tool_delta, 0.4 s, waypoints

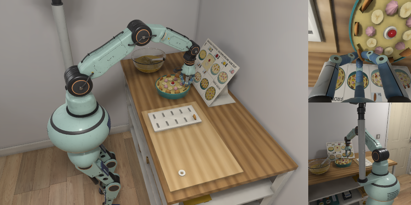R 204 824 1193, -3 100 3, 17 -2 98, 8, tips 0 -12 146, 12 6 147, -10 5 146. Base. Camera 921, 0 63 77, 100 0 0

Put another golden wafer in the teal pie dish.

R500500504500500500492t500502499i492496496m505501498 B500500500
